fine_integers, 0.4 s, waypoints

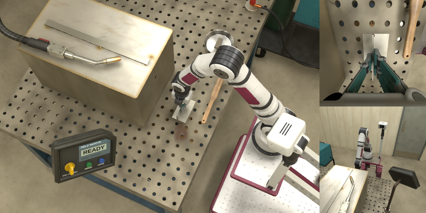R 673 -9 84, 0 0 -100, -100 0 0, 4. Camera 304 742 1976, 22 -34 -91, -90 -43 -6
67257,-912,8357,22175,-22232,-24,358

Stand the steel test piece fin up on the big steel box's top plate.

67629,954,23578,17429,-26098,-45,0
